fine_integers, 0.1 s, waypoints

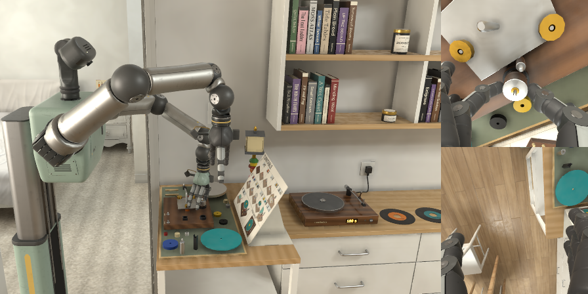R 571 -198 453, 0 0 -100, 0 100 0, 126, tips 0 -75 145, 23 74 147, 0 74 147, -23 74 147. L 513 353 78, -2 -3 -100, 52 85 -4, 26, tips 0 24 145, 23 -79 145, 0 -20 146, -23 -80 145. Base. Camera 519 -1475 954, 4 95 -32, 100 -3 2
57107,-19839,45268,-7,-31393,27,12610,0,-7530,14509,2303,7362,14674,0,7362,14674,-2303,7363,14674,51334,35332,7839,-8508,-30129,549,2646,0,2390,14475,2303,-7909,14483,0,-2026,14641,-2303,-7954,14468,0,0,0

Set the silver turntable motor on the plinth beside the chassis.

57078,-19897,45280,-9,-31405,13,12610,0,-7528,14510,2303,7360,14675,0,7360,14675,-2303,7360,14675,51370,35371,7709,-8516,-30135,545,1258,0,1582,14262,2303,-7877,14498,0,-847,14298,-2303,-7916,14486,-11,-2,-2
